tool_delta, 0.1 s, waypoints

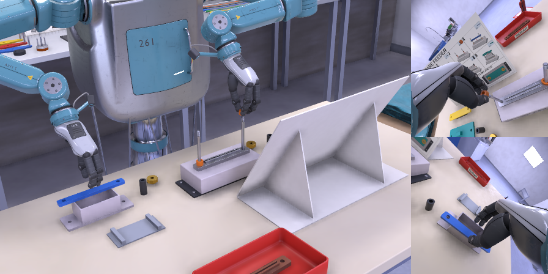R -294 621 1063, 0 100 0, 57 0 -82, 35, tips 15 22 124, 24 71 126, 7 72 126. L 81 535 1244, 0 100 0, -72 0 69, 9, tips 14 -30 125, 25 -54 126, 6 -54 126. Base. Camera 713, -1 44 90, 100 3 0

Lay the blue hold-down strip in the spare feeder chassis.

R501499520500500501501t500500500i500499500m500500500 L500499505500500500491t503484496i496512495m500505497 B500500500
